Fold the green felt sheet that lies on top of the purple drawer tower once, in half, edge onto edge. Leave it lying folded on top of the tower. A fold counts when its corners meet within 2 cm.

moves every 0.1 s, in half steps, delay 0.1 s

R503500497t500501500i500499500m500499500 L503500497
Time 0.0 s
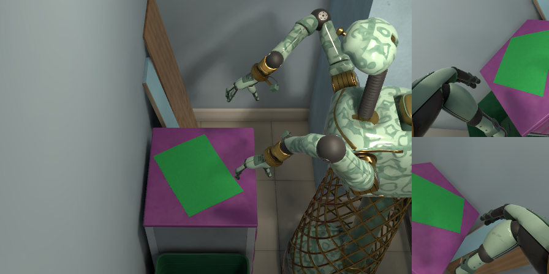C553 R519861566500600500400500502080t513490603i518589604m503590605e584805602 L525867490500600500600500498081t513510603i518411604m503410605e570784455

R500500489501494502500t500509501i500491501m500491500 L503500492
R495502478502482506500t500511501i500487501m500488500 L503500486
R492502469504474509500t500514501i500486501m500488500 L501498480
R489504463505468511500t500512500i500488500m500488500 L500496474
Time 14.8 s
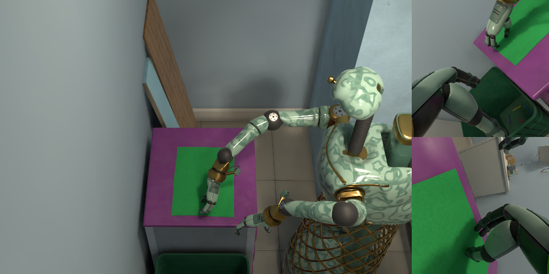C553 R483922494453588494495490401027t510518604i518557605m503557605e545876553 L525908462500600500600500498081t513510603i518411604m503410605e582830434

R503506501495498498500t503505500i500495500m500495500
R503508501494500500500t503506500i500494500m500495500
R504506500494500500500t503506500i500494500m500495500
R505506502496500500500t504506500i500494500m500495500
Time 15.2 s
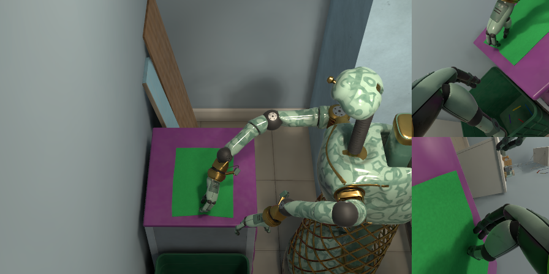C553 R483922494453588491495487401017t509522604i517552606m503551605e545877554 L525908462500600500600500498081t513510603i518411604m503410605e582830434

R503506503496500500500t504506500i500493500m500495500
Rt503506500i500492499m500495500
Rt503506500i500492499m500495500
Rt502506500i500491498m500495500
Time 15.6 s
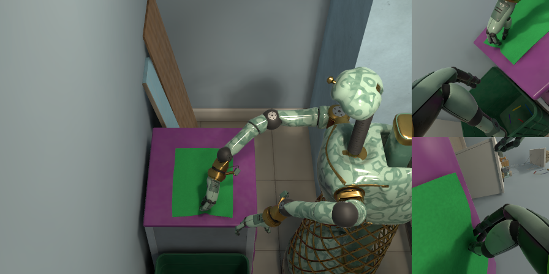C553 R483922494453587489495485401006t511527605i517547606m503545605e545877555 L525908461500600500600500498081t513510603i518411604m503410605e582830433

R503508503t502506500i500497499m500495500
Rt502507500m500494500
Rt502507499
Rt502508498i500493498m500497498
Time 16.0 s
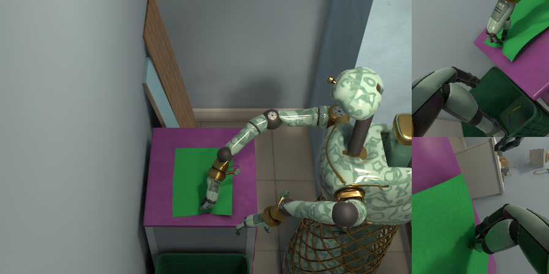C553 R483922494452587489495485401001t511530605i517546606m503542607e545877555 L525908462500600500600500498081t513510603i518411604m503410605e582830434

Rt503516495i499487496m501493496
Rt504522491i499482493m501491494
Rt503522490
R505506502i499483492
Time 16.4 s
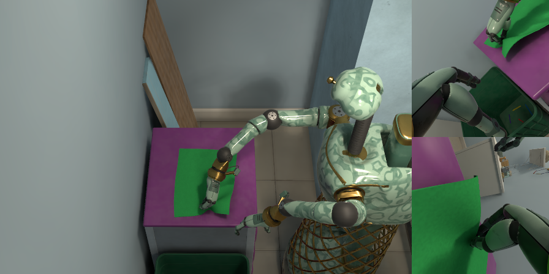C553 R483922494453587489495485401000t511533605i516544606m503536603e545877555 L525908462500600500600500498081t513510603i518411604m503410605e582830434

Rm501496498
Rt504521491
Ri498484493
hold
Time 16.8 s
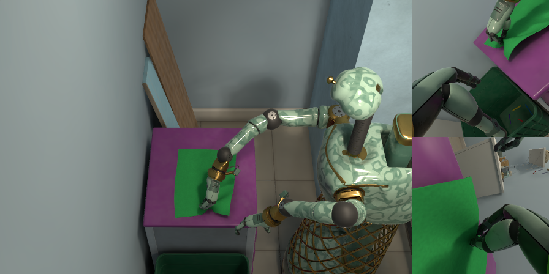C553 R483922494452587489495485401000t512534604i518543606m503536603e545877555 L525908462500600500600500498081t513510603i518411604m503410605e582830434

hold
Rt503522491i497484493m501496498
hold
hold
R503504503
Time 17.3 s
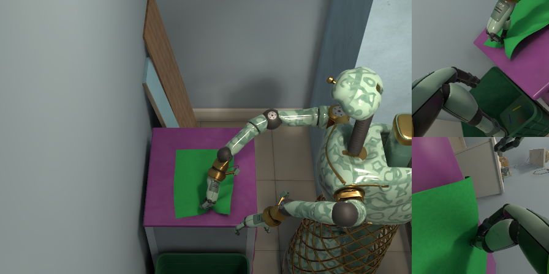C553 R483922494453587489495485401000t511533605i518542606m503536604e545877555 L525908462500600500600500498081t513510603i518411604m503410605e582830434

R503482507496500500500
R504454516487498501500
R506428526477498501500t503519492i498486494
R508418531470500501500t503517493i498487494m501497498
